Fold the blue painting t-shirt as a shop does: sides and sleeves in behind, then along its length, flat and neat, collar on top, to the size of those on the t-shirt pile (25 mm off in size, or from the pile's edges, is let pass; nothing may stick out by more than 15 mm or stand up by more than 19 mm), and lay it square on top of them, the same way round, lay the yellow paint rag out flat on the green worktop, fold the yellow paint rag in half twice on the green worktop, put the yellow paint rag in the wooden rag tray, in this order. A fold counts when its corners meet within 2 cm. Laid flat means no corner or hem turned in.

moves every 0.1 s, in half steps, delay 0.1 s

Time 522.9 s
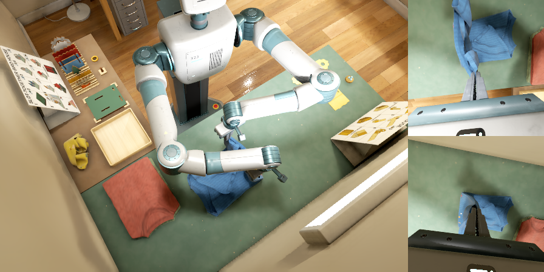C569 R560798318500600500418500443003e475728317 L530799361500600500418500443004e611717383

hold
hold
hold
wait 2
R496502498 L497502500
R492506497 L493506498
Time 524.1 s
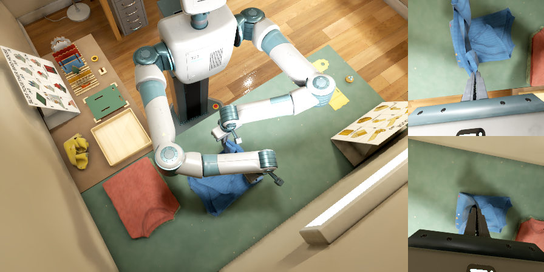C569 R556804314500600500418500443003e471731316 L525805358500600500418500443004e605721379

R456556459 L446556468
R453560456499498499500 L445562467
R451566456 L445566467497498500500
R449572457e463538493 L445570467
R449576460 L443572465e436552472
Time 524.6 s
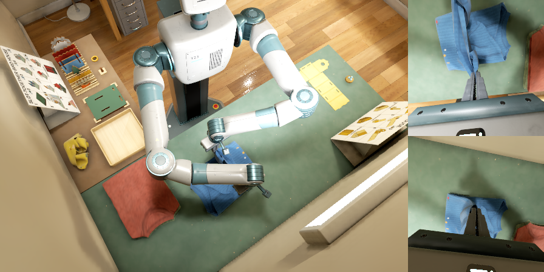C569 R546818304500600500419500442003e462740314 L513818351500600500419500442004e593732372

R448574461 L443572465
R449572463500498500500 L445572464
R452572466 L446572468
R457570466 L449568468499498501500
R459566467 L451562471
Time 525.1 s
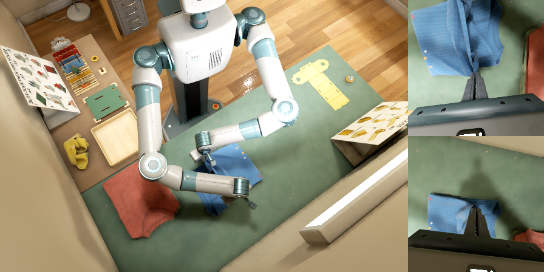C569 R535834295500600500419500441003e455747314 L501834343500600501419500442004e579743367

R460564469 L457560472
R461556473 L461558473
R465550478 L467554476
R472542482 L474546481
R478536488 L478536485
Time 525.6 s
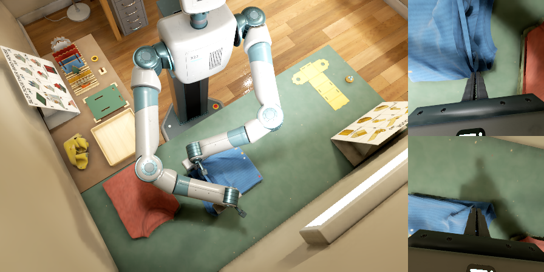C569 R527847289500600501419500441003e450755314 L493847337500600501419500441004e568753366

R485528490 L485526490
R486522494 L489520494
R490514495 L492514497
L493508498
R497502500 L497504500
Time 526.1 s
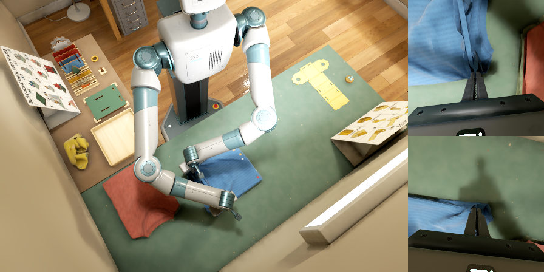C569 R524852287500600500419500441003e448757315 L490852335500600500419500441004e564756366

hold
R500498503
hold
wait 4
R497502500 L500504503
R494506497 L497510503
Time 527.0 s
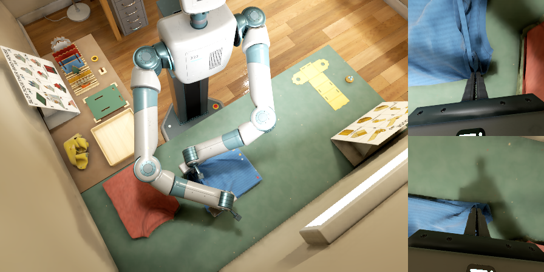C569 R524852287500600500419500441003e448758315 L490852334500600500419500441004e564756367

R490512495 L497516503
R490512495500500500514 L496518501500500500515
R492510497500500500505 L494514500500500500505
R493506498500500500510 L493508498499500499494
R493504498 L494502497
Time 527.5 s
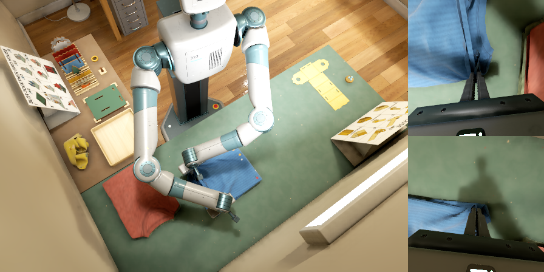C569 R522855286500600501419500441013e447759315 L488856334500600500419500441013e562759367

R493504498499500501509 L494502500500500500507
R493504498 L496502498
R493504498 L494504497
R486502494 L486504491
R476502486 L475504488
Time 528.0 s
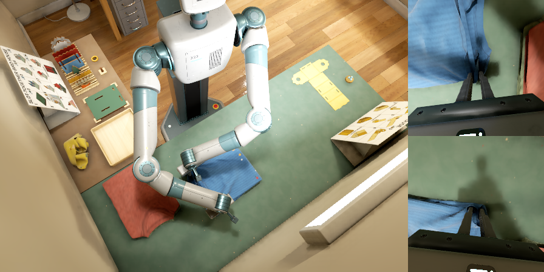C569 R520856285500600500419500441020e446760315 L487857333500600500419500441020e559760367

R470500482 L468502483
R470496482 L467496482
R476476489e482484495 L476474486
R483454497 L486452494
R489434502 L494434500
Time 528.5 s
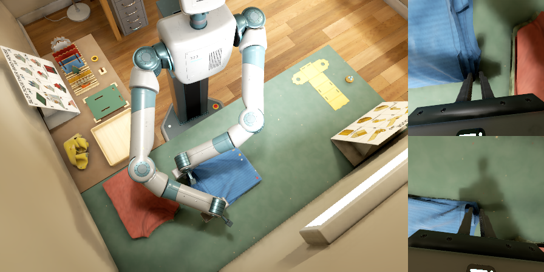C569 R515854281500600500419500441020e442758315 L481854329500600501419500441020e553760366

R490428510500500500510 L496428507497500500503
R495434527 L495432518
R498440548500500500520 L497438532500500500503
R501444562 L500440541
R502442569501500501510e480468499 L501442545500500500504
